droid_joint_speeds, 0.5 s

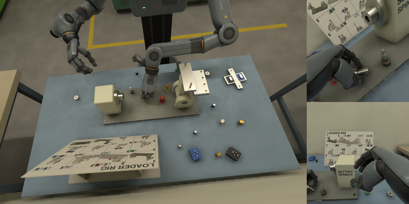R joints -36 31 41 129 -96 54 -173, 399 -351 193, 40 54 -74, 91 -33 26, 29, tips 17 24 124, 26 69 125, 6 70 125, -13 40 66. L joints 51 26 -78 108 17 -76 88, 486 -118 31, -1 -14 -99, -98 18 -2, 11, tips 17 -27 123, 25 -66 125, 6 -43 74, -13 -40 66. Torso joints 575. Base. Camera 852 -72 752, -40 -1 -92, 9 99 -5

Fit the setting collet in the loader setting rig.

[0.00, 0.00, 0.00, 0.00, 0.00, 0.00, 0.00, 0.70, 0.000, 0.000, 0.000, 0.000, 0.000, 0.000, 0.000, 0.000, 0.000, 0.000, 0.000, 0.000, 0.00, 0.00, 0.00, 0.00, 0.00, 0.00, 0.00, 1.00, 0.001, -0.012, 0.000, -0.001, 0.021, 0.000, 0.000, 0.000, 0.000, 0.000, 0.000, 0.000, 0.000, 0.000, 0.000, 0.000]
